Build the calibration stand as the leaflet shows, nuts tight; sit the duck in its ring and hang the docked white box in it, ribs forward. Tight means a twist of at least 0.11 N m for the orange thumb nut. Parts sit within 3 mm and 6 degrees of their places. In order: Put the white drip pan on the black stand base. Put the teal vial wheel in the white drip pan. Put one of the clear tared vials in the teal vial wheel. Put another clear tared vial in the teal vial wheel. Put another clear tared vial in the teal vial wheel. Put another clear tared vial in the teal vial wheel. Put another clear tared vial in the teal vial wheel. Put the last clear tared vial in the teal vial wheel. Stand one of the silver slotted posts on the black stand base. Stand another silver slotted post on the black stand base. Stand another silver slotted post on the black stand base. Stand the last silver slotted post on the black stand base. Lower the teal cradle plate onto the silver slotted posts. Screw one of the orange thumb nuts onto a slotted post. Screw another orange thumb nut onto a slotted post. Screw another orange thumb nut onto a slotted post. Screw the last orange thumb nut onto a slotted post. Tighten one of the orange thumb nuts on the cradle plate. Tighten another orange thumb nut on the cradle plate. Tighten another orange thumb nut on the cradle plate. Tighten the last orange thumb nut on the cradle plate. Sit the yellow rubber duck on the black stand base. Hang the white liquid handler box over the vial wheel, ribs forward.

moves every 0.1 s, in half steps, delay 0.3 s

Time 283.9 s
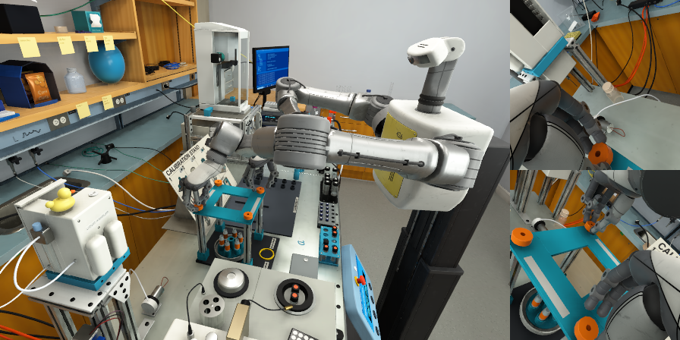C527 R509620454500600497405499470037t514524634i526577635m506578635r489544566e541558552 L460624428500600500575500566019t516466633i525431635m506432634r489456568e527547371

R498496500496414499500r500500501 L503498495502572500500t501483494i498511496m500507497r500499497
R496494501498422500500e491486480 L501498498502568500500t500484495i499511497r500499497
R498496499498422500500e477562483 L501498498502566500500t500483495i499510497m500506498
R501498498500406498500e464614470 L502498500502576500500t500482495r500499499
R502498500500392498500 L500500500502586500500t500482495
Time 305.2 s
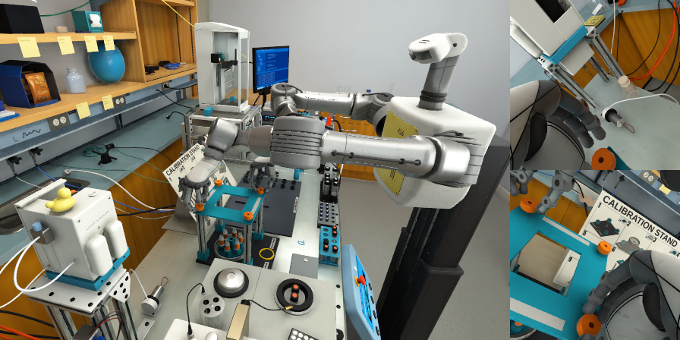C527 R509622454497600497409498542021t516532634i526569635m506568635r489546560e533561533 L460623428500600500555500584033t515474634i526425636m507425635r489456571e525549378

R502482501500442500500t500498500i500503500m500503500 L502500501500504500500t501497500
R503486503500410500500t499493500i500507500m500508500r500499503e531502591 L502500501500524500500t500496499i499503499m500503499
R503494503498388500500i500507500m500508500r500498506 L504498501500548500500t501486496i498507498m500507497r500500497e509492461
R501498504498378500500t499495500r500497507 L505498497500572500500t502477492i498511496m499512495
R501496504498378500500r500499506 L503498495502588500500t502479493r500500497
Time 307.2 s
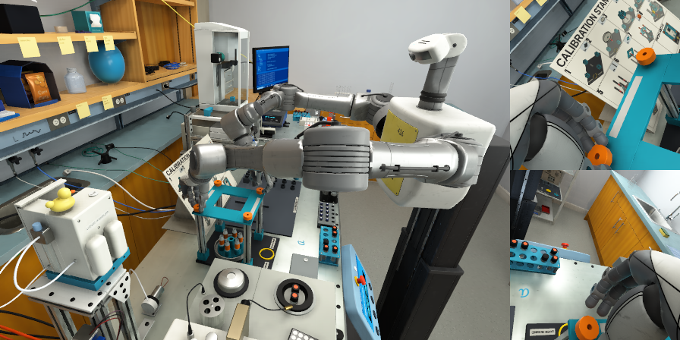C527 R509620454503600501574498433039t514523634i526579635m507579635r489543571e536562541 L460624427500600499555500416020t516468634i526434635m507431635r489454560e535544348

L503498503500600498500t499492498i499505499m500507498
L503500505500602498500t500489497i499507498m500509497
L505500505500594498500t500487496i499507498
L505498505498582499500t500487496
R502498501 L507498502498556499500t500488496i499505498
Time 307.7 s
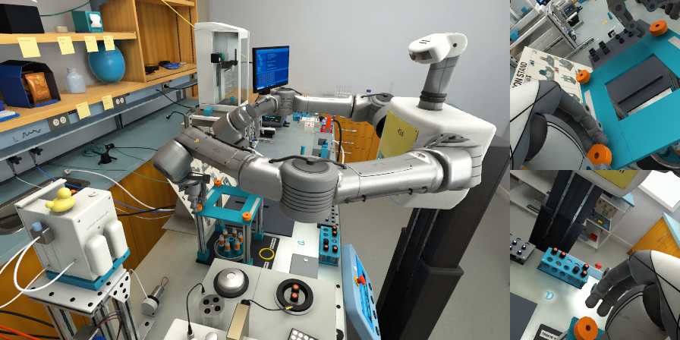C527 R509620454503600503592498461039t514523634i526579635m507579635r489543571e532564529 L460624426499600500476500403020t516467634i526433635m507431635r489454560e528563359

L509498504498528499500t499489497
Lt499489497m500508497
Lt500487497
Rt500499500i500501500 Lt500487496i499506498
R502502501t500503500i500497500m500497500 L506498500498504500500t500494498i499503499m500504498
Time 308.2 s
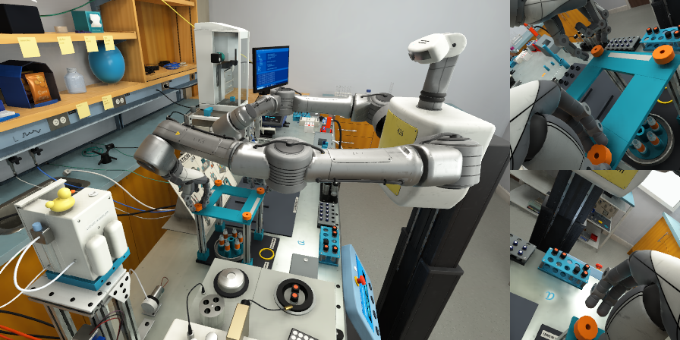C527 R509620454504600503592498461039t514523634i526579635m507579635r489543571e532564529 L459624427500600501432501427019t516467633i526434635m507431635r489454560e522566387

R503508503t501506500i500493500m500493500 L506498500500510500500t500501500i500499500m499500500
R503510503t501509500i500490500m500491500 L509498502500510500500
R503508503t500503500i500496500m500496500 L511496503t500501500m499500500
Rt500502500i500496500m500496500e500506498 L508490500499488502500t500501500i500500499m501500500e499488463
Rt500502500 L510486498499466502500t500502500i500499500m501499500e500478401
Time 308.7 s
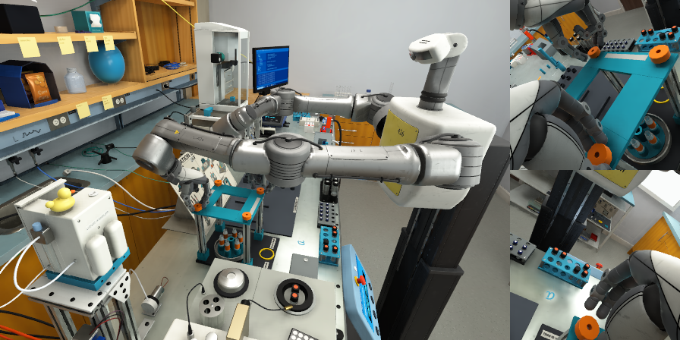C527 R509621454504600503592498461030t515527634i526574635m507574635r489543571e532565529 L459624427500600501429501430022t516468634i526432635m507429635r489454560e522565394

R503500497500506502500 L513484493500444500500t499505500i499496500m500494500r500501501
R505500497500528502500t500503499e503496522 L511488495502418500500t499507500i499491500m500492500r500502505
R504500501500554500500t501510497i499495498m500495498r500500498 L506490500502396501500i500492500r500503507
R503498505500580500500t501517495i498491497m500492496r500500497 L507496502502386501500i500496500r500502507e543458374
R503498505498594500500t501520494i498489497m500490496r500500497 L505496505504388501500r500500505
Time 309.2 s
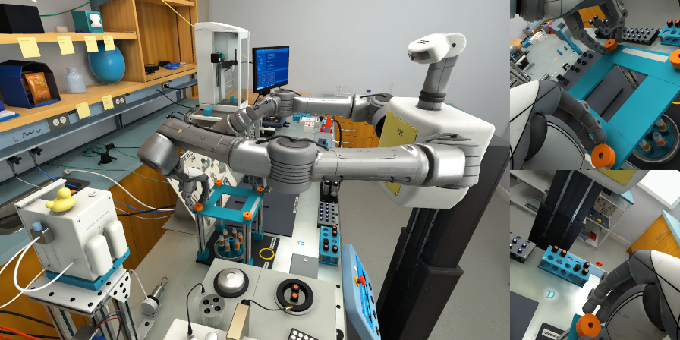C527 R509622454503600503591498458022t515531634i526569635m507569635r489543571e532566530 L459622427500600498450499414030t515473634i526428635m507426635r489454561e523561379

R503498505498590500500t502523492i498488496m499490495r500500497e532482579 L506496507504402501500r500500503e532432449
R503498505496578501500t502523492i498487496m499490496r500500497 L506496507503416503500r500500502e523422484
R503498503498570500500t501521493i498489496m499491496r500500497 L505496503503426503500e517410512
R502498501498564500500t501520494m500492497r500501497 L504498501503432503500
R502498501498560500500t501519494i498490497r500501497e520460530 L504498499502438501500e506450523
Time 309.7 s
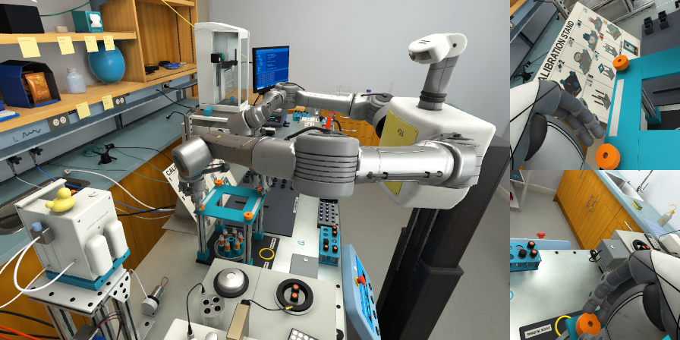C527 R509622454505600502542499409018t516533633i526568635m506567634r489544567e538562547 L460622428501600498538498408040t514477634i526421635m507421636r489457570e532548352

R502498501499558502500t501518494m500493497r500501497e517448520 L506498500502440500500e500508494
R502498500499560502500t500516495i499491498m500494498 L504502501500438502500e494552475
R503498497499564502500t500515496r500501498e513470511 L501500498501430504500
R506500499498568500500t500514496 L500498500500424502500
R509500502498576500500t500513496i499492497m500495498r500502499 L501498504500418500500
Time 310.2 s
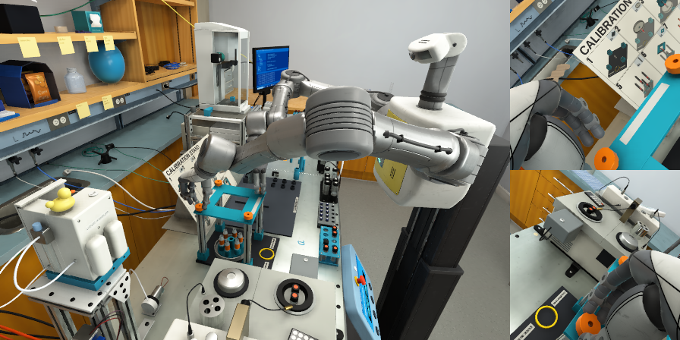C527 R509622455504600499489499401019t516533633i525569635m506567634r489545562e544551557 L460622428502600500583498444040t514477634i525421635m507421636r489457571e536533354

R507500502499590502500t500512497i499494498 L501498506498404500500
R502500501499602502500t499511497m500496498 L503500503498392500500
R501500498499608502500t499512496e467548452 L502498501498386500500e466506601
R503500495500608502500t500512496 L503500497498392499500
R503500495502606501500t500516496i498491498m500493498 L505498497496404499500
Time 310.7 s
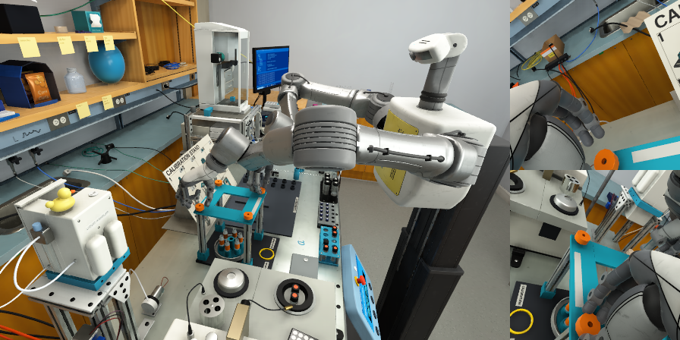C527 R509622455502600496428499431019t516532634i526568635m507567635r489547560e546555560 L459622428501600501599499516040t514477634i525421635m507421636r489457571e532540357

R503500495502602501500t500518495i498490497m500492497e457512402 L506500499496426499500e483514581
R503500495502590501500t500518495i498489497 L506498500498460499500
R503500497504570501500t500517495i499491497m499493498e474490422 L504498501498486499500
R504500499504538501500t500515495m499494498
Rt500514496i499492497m499495498
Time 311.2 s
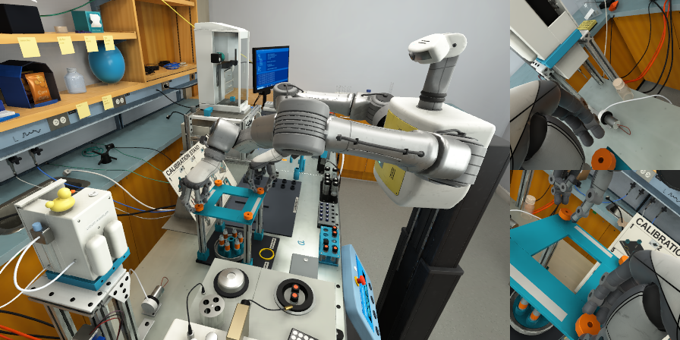C527 R509622455498600494401499516019t516533634i526568635m507567634r489547560e537563544 L459622428500600501557499582040t514477634i525421635m507421636r489457571e526542378

Rt499513497i498493498
R502500501t499512497m500495499
Rt499513496
Rt499512497
R502500500500502500500t499508498i500495499m500497499 Lt500499501m500503500
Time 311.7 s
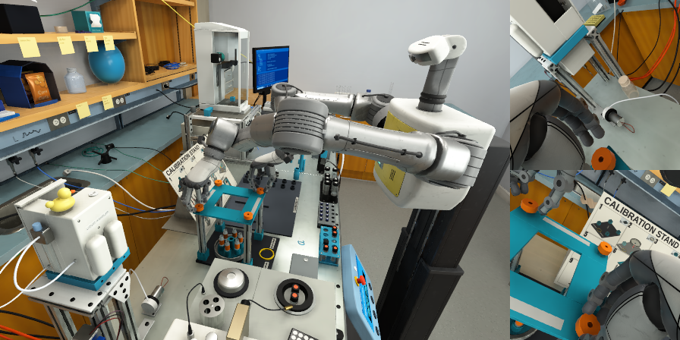C527 R509622455496600497408498539019t516532634i526568635m506567635r489547560e534561534 L460622428500600500555500584040t514477634i525421635m507421636r489457571e526542381

R502500500500506500500t500502500i500498500m500499500e499492494 L504502499t501496501i500504501m500505500
R502500500500510500500t500499500i500501500m500501500e498484484 L504506501t501492501i500508501m500505500
R504498499e499478488 L504508501t501495500i500507500m500506500
R504494499500498500500i500501500m500501500e502478500 Lt501494500i500505500m500506500
R502486500500470500500t500499500i500501500m500501500e510476531 Lt500496499i500503499m500502499
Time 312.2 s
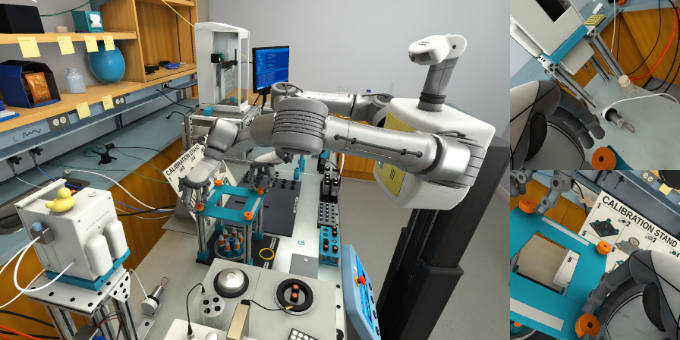C527 R509622455496600497409498541021t515531634i526569636m506567635r489547560e533560533 L460623427500600500555500584034t514474635i526424636m507425636r489457571e526542381

R502482501500438498500t500497500i500504500m500503500e520490565 L504498501500506500500t501486496i499507498m499505497r500500498
R503486503500406498500t499493500i500507500m500509500r500498504e533512599 L504500501500526500500t502478493i499511497m499509496r500500497
R501494504500388500500i500507500m500509500r500499505e543514615 L504498501500550502500t502479493i499510497m499511496r500500497
R501498504498378500500i500505500r500499506 L504498499500576502500t501483494i499508497m500510496r500500497
R500498502498378500500r500499506e549484589 L503498495500590500500t501482494i498508497r500500497
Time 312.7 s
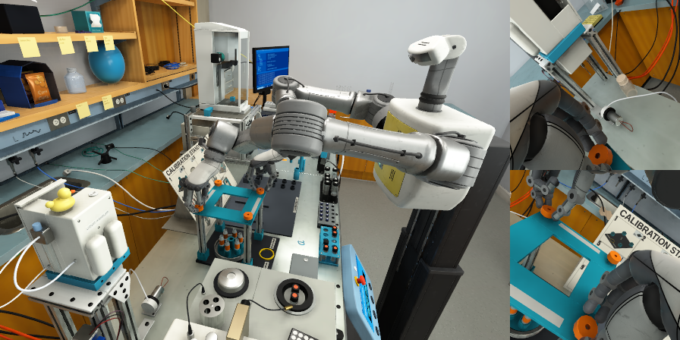C527 R509620454498600497401499516027t515528634i526572635m506570635r489547560e535555537 L460624427500600500557500582020t516467634i525432635m507430635r489457570e526543381

R500496500496386501500 L504498493502590500500t501484495i498507498m500509497r500500497
R500496498496396499500r500499504 L504498493502584500500t501484495r500499497e523502428
R500496498496408499500r500499502 L503498495502574500500t500484495r500499497
R498496499496420499500e498442474 L501498496502566500500t500484495m500508497r500499497
R496494499496430501500e486502479 L501498498502560500500t500485495r500499498
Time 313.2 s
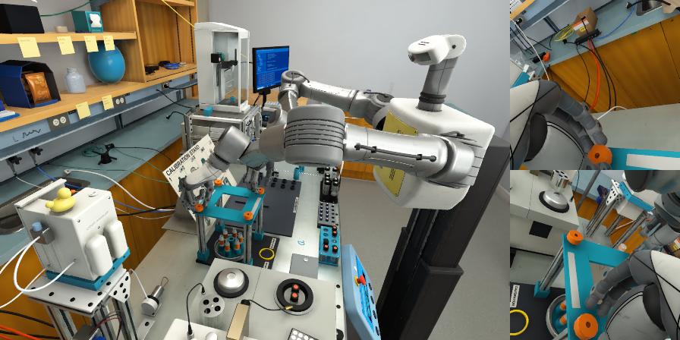C527 R509620455502600498435500424039t514523634i526579636m506578635r489544569e546552559 L460624428500600499596500527019t516466634i525433635m507430635r489457565e530541364

R500496498498428500500e476572487 L501498498502560501500t500486495i499506498m500507497
R504498499500410498500e465610474 L500500498502572500500t500486496r500498499
R504498499500394498500 L499500496501586498500t500486495e510474498
R503496497500398498500 L499500496502582500500t500483495i499507498m500508497e502464518
R503498495500412498500 L497498495502570501500t500481494i499508498e496490516
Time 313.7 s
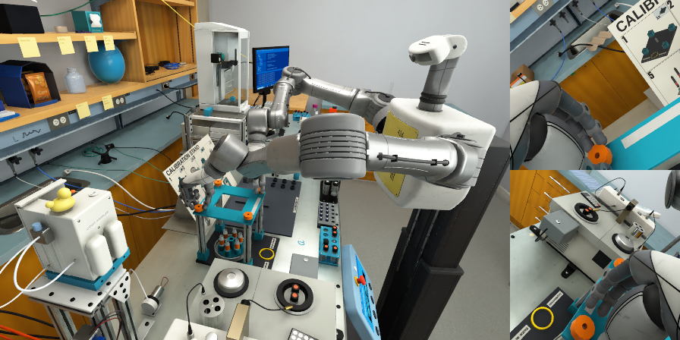C527 R509620454503600499500499400039t514523634i526579636m506578635r489544571e545548557 L460624427500600499595500470019t516467634i525433635m507430635r489455561e534541352

R503498497501422498500 L499498496502562501500t500479493i499509497m500509497e488548493
R503500497501424498500 L500500500500568500500t500479493e483602480
R501498498502422500500 L501500498500580498500t500480493
R501498498502434500500 L501500498500592498500t500481494i499508498m499509497
R502498500502464500500 L504498501501598498500t499482495
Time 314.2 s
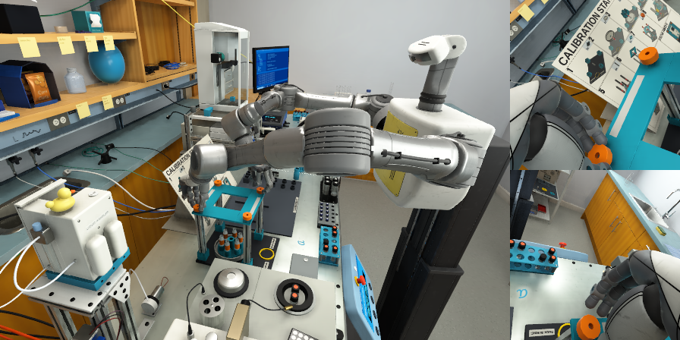C527 R509620454504600501572498431039t514523634i526579636m506578635r489544571e536563542 L460624427500600500557500418019t516466633i525433635m507430635r489453560e535539351

L505500503501600498500t499483495
L503500505500600498500t499485495
L504500507500596498500t498488496i499507498m500506498
L505500505498586499500t498489497i499505498m500505498
L507500504498564499500t498490497m500506498
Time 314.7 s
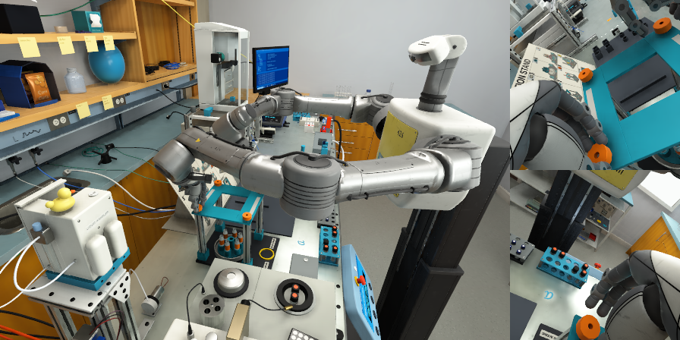C527 R509620454503600502592498461039t514523634i526579636m506578635r489544571e532565530 L460624426499600500479500402019t516466634i526433635m506430635r489453560e528561358

L509500504498532499500t498491498
Lt498489496i499506498m500507497
Lt498487496i499507498m500508497
Lt498485495i499508498
Lt498482495i499509498m500510497
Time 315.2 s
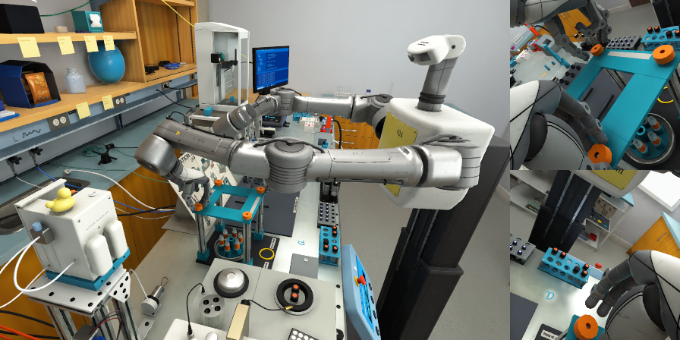C527 R509620454503600503592498461039t514523634i526579636m506578635r489544571e532565529 L459624427500600501432501427019t516466634i526433635m506430635r489453560e522566387

Ri500499500m500499500 Lt498483495m500509497
R502502501t501504500i500495500m500495500 L508498500498506500500t499493498i499504499m500504499
R502508501t501507500i500492500 L508498498500510500500t500501500i500499500m499500500
R502510501i500495500m500495500 L508498500500510500500m500499500
R502506501i500494500m500495500 L509496502t500501500i500499500
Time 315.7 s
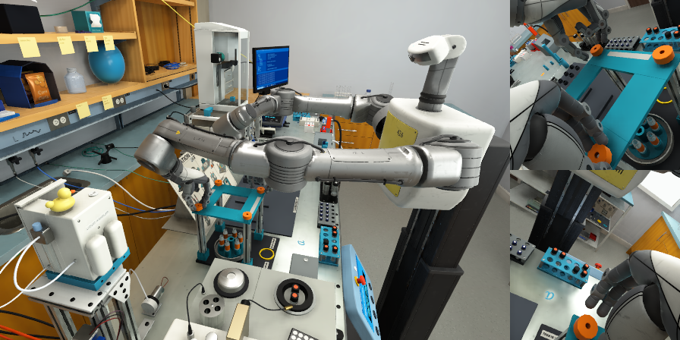C527 R509620454503600503592498461039t514523634i526578636m506578635r489544571e532565530 L460624427500600500432500427019t516466634i526433635m507430635r489453560e522566388

R504502501t500503500m500495500 L508490500499486502500t500501500m500499500e498488468
R504502499t501503500 L510484500499462502500t500502499i499499499m500499499e504476402
R503500497502510501500t500505499i499497499m500497499 L513482495500436500500t499506500i499495499m500495500r500501502
R503498497502534500500t501515496i499492498m500493497r500500497e504496524 L510486498502410500500t499508500i499492499m500494500r500502505
R502498501500562500500t502522493i498488496m500490495 L508494500504394501500r500503507
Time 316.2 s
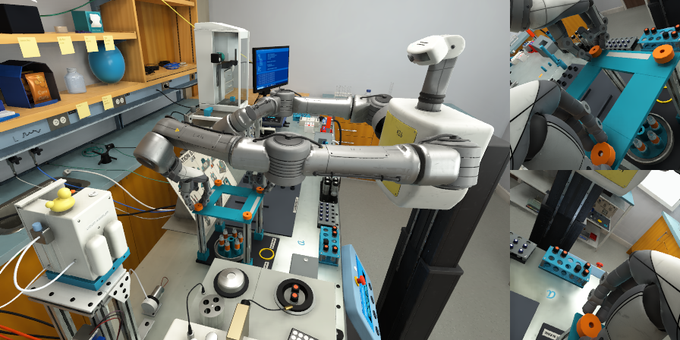C527 R509622455504600502592498461023t515530634i526569636m506569636r489544571e532566530 L459623428500600499433499426024t515468634i526429636m506428635r489453560e522564392

R503498505498588500500t501518494i498489496m500492496r500500497 L507496502504386501500i500497501r500502507e543454382
R503498505499596502500t501516495m500492497r500500497 L505496505502392501500t500502500r500501505
R504498507498588500500t501515496i499489497r500500497e532476577 L503496505503406503500r500500503e530422464
R503498503496578501500t501515496r500500497e530470561 L503498505503418503500
R502498501498570500500t501515496i499491498m499494498r500501497 L502498501503426503500r500500501
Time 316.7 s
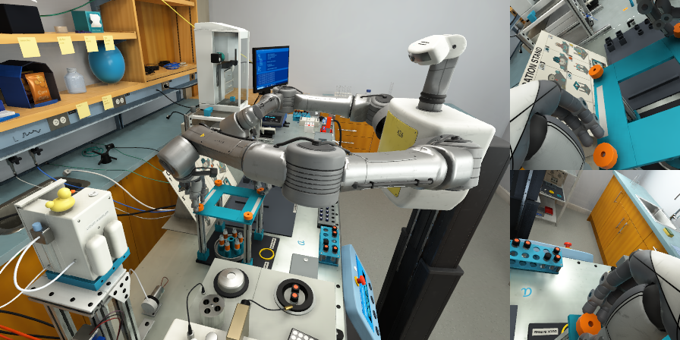C527 R509622454505600502563499422019t516533634i526568635m507567634r489544567e535564540 L460622427501600498511498401039t514476634i525421635m506422635r489457569e529554357

R502498501498562500500t501513496i498493498m499495498r500501497 L502496500503436503500
R502498501499556502500t500511497i498494498m500496499r500501497e518456524 L504496499502444501500e507450527
R504498501499552502500t500509498i499494498m500497499r500501498e516448515 L507498502502446500500e500506494
R504500499499556502500t500507498i499495498m500498499r500501499 L506500500500440502500e493548473
R503500497498564500500t500507498r500501499e511480510 L501500498500432502500
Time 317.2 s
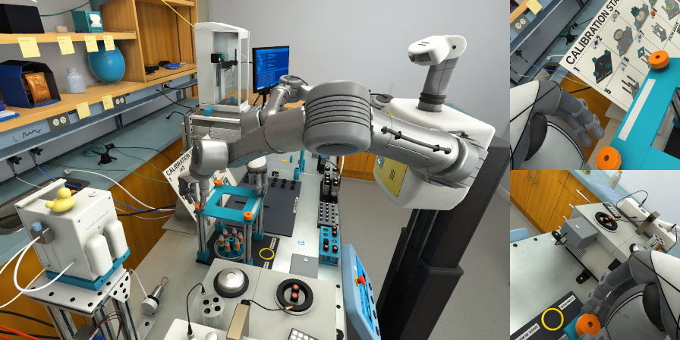C527 R509622454505600499505499400019t516532634i526568636m506567635r489545562e543556555 L459622428501600499570499429040t514477634i525422635m506422635r489457571e536531357

R506500499500570500500t500507498i499495499 L500498498500426502500
R506500500500578502500t500511497i499494499m500497499 L500498502500416502500
R505500503499592502500t501515496i499492498m500495498 L503500503498402500500
R504500501499604502500t501514496 L503500503498392500500e468504586
R504500499499608502500t500513497 L504500501498388500500
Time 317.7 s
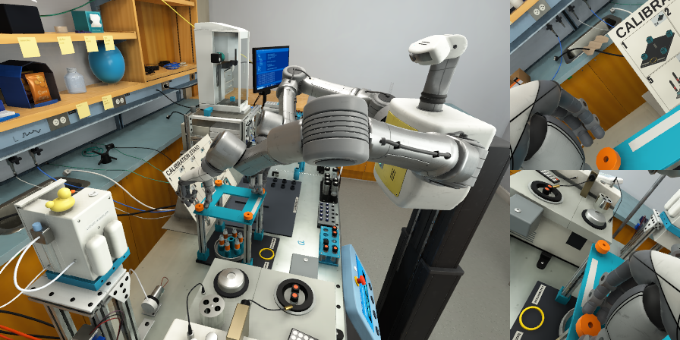C527 R509622454504600498452500412020t515531634i526568635m506567635r489546560e546548559 L459622427501600500598499480040t514477634i525422635m506422635r489457571e535535354

R503498495500606502500t500512497m500495499e456526424 L504498499498396500500e472506604
R503498495502606501500t500512497i498493498m500496499 L506500499498408499500
R503498495502600501500t500511497e458506399 L506498499498434499500
R503500495502588501500t500510498i499494498m500497499e466500407 L506500500498466499500
R503498495504564501500t500508498i499495498m500498499e476488430
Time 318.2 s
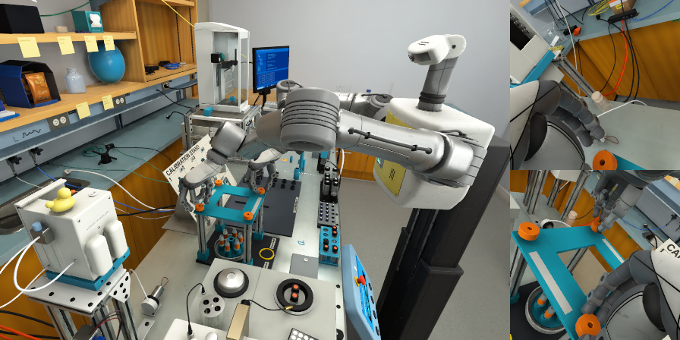C527 R509622455500600494401499484019t515532634i526567636m507567635r489546560e541561552 L459622427499600502575499566040t514477634i525422635m506422635r489457571e529537373

R503498497504532501500t500508498i499495499 L504498499
Rt500508498i499496499m500499500
Rt500509498i499495499m500498500
Rt500509498
Rt500508498
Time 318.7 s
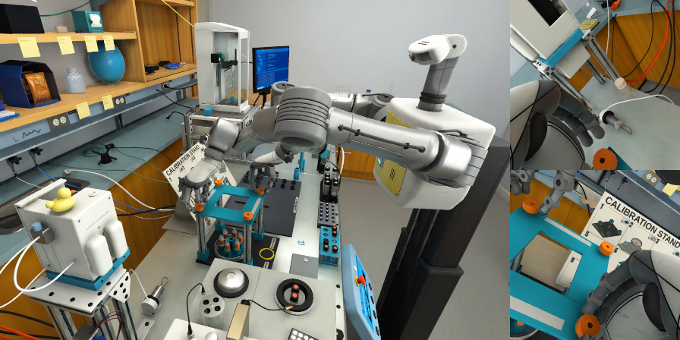C527 R509622454497600496408498539020t515531634i526568636m507567635r489546560e534560534 L460622427500600501559500581040t514477634i525422635m506422635r489457571e527537381

Rt500507498r500500501
R502500500500502500500t500504499i500497499m500499499 L504500499t500498501i500503500m500502501
R502500500500508500500t500501500i500499500m500499500r500500499e499488488 L504506501t501495501i500506500m500505501
R502498500500510500500t500500501i500501500m500501500r500500499e499478486 L504510501t501492500m500508500
R502496500500508500500t500499500e500474490 L502508501t501495500i500505500
